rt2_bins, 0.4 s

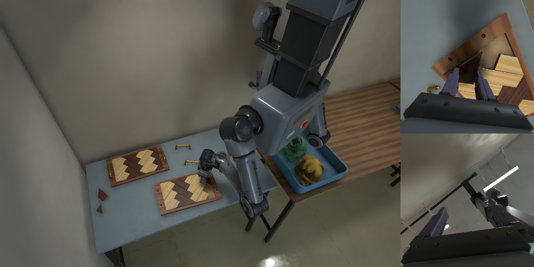R 267 -230 557, 17 13 98, -8 99 -12, 94. L 185 237 49, 1 0 -100, -36 93 0, 38. Camera -336 798 1305, 48 -46 -75, -66 -75 4

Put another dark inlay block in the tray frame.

0 128 128 128 128 128 128 0 128 128 127 128 128 128 165
